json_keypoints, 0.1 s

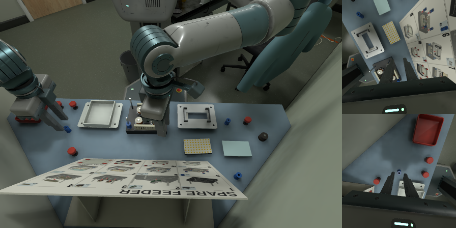R 619 -251 62, 0 0 -100, -100 -1 0, 32. L 665 105 130, 1 5 -100, 97 -23 0, 32. Base. Camera 921 121 578, -56 1 -83, -1 100 2
{"right": {"points": [619.6, -251.6, 182.0, 645.3, -251.2, 62.0, 593.4, -251.7, 62.1]}, "left": {"points": [663.9, 99.5, 249.7, 690.7, 99.3, 129.9, 640.2, 111.2, 129.8]}, "base": [0.0, 0.0, 0.000]}

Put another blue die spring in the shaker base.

{"right": {"points": [619.4, -251.9, 179.1, 645.4, -251.5, 59.1, 593.6, -252.0, 59.1]}, "left": {"points": [690.9, 163.3, 243.4, 718.4, 164.0, 123.8, 669.9, 182.4, 124.0]}}
